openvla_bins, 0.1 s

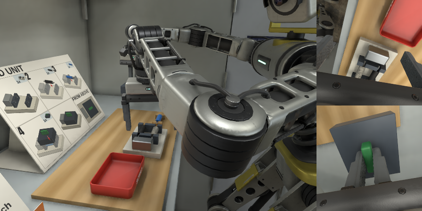R -110 -111 986, -3 94 33, -99 -8 14, 13. L -16 49 563, 3 91 41, -100 2 3, 110. Base. Camera 376, 3 -94 -33

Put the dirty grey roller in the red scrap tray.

128 128 128 128 128 128 0 128 125 130 124 133 134 255 128 128 128
